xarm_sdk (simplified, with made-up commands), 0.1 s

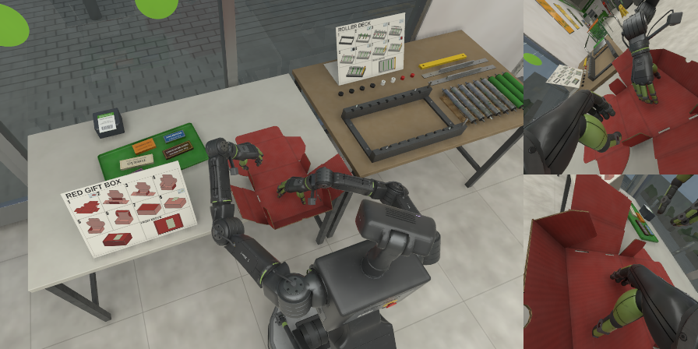R 480 8 27, 0 1 -100, 64 77 1, 96, tips 15 -9 124, 22 102 125, 4 103 126, -13 103 122, -28 102 104. L 602 147 181, 7 -15 -99, -7 99 -15, 32, tips 15 -24 124, 21 -71 125, 4 -72 125, -12 -72 122, -28 -75 109. Base. Camera -155 415 1319, 51 -21 -83, -35 -94 2
right.set_servo_cartesian([480.0, 8.3, 27.5, 179.7, -0.1, 140.6])
right.set_gripper_position(850)
right.move_thumb(15.0, -8.8, 124.1)
right.move_index(21.6, 102.2, 125.3)
right.move_middle(4.1, 103.4, 125.5)
right.move_ring(-12.5, 102.9, 122.0)
right.move_little(-28.1, 101.5, 103.9)
left.set_servo_cartesian([602.3, 146.8, 180.5, -171.2, 3.1, -175.3])
left.set_gripper_position(288)
left.move_thumb(14.8, -23.5, 124.4)
left.move_index(20.6, -70.5, 125.5)
left.move_middle(4.3, -71.5, 125.1)
left.move_ring(-12.0, -72.5, 121.7)
left.move_little(-27.7, -74.7, 109.1)
base.move(0.0, 0.0, 0.0)

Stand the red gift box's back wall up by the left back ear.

right.set_servo_cartesian([487.0, 18.0, 25.2, 179.2, -0.3, 149.1])
right.set_gripper_position(845)
right.move_thumb(15.1, -9.4, 124.4)
right.move_index(21.5, 102.8, 125.8)
right.move_middle(4.1, 102.5, 125.5)
right.move_ring(-12.5, 103.7, 121.9)
right.move_little(-28.0, 102.0, 103.7)
left.set_servo_cartesian([625.2, 153.2, 143.0, -176.8, 3.9, -178.7])
left.set_gripper_position(293)
left.move_thumb(14.8, -22.7, 124.5)
left.move_index(20.6, -70.8, 125.5)
left.move_middle(4.3, -71.3, 125.2)
left.move_ring(-12.1, -71.9, 121.7)
left.move_little(-27.7, -74.2, 109.0)
base.move(0.0, -0.1, 0.0)
